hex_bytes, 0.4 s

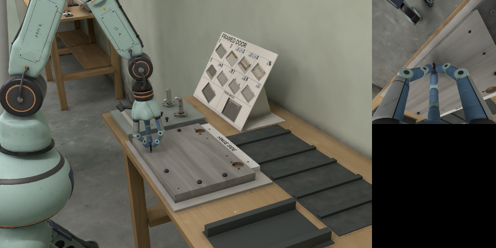R -150 646 1298, 3 100 -3, 78 -1 62, 9, tips 0 -11 146, 10 7 146, -12 7 146. Base. Camera 699, -2 41 91, 100 5 0

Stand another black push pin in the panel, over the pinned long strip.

7E97FB815800800800FFF800800800800800800800800800800800800
